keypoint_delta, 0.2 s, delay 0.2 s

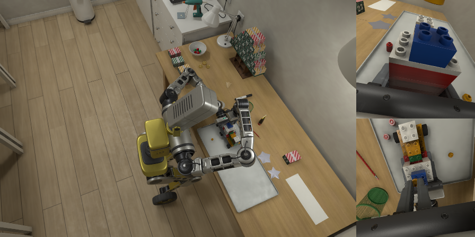R 365 1296 690, -1 100 0, -92 -1 -38, 8. L 366 1414 668, 37 31 -88, -92 0 -39, 64. Base. Camera 1454, 2 88 48, 100 -2 0

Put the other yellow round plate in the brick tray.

R456513466493500497508500503 L500500500509500503490500496
